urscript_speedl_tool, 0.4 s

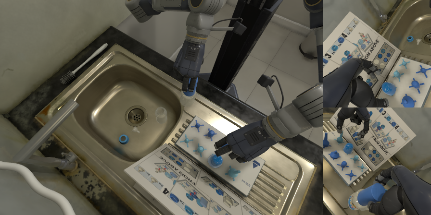R 79 505 320, 1 100 0, -34 1 -94, 35, tips 15 21 124, 24 72 126, 6 70 125, -10 42 56, -22 42 51. L 184 527 113, -1 100 0, 92 0 39, 56, tips 15 -11 125, 24 -82 126, 6 -82 125, -10 -40 66, -22 -39 59. Base. Camera 835, -3 91 41, 100 4 0

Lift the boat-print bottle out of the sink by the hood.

speedl(in_tool([0.080, 0.001, 0.011, 0.00, 0.00, 0.00]), a=5) # right
rq_move(203) # right
set_thumb([0.000, 0.000, 0.000]) # right
set_index([0.000, 0.000, 0.000]) # right
set_middle([0.000, 0.000, 0.000]) # right
set_ring([0.000, 0.000, 0.000]) # right
set_little([0.000, 0.000, 0.000]) # right
speedl(in_tool([-0.001, 0.001, 0.000, 0.00, 0.00, 0.00]), a=5) # left
rq_move(106) # left
set_thumb([0.000, 0.000, 0.000]) # left
set_index([0.000, 0.000, 0.000]) # left
set_middle([0.000, 0.000, 0.000]) # left
set_ring([0.000, 0.000, 0.000]) # left
set_little([0.000, 0.000, 0.000]) # left
set_base([0.000, 0.000, 0.000])
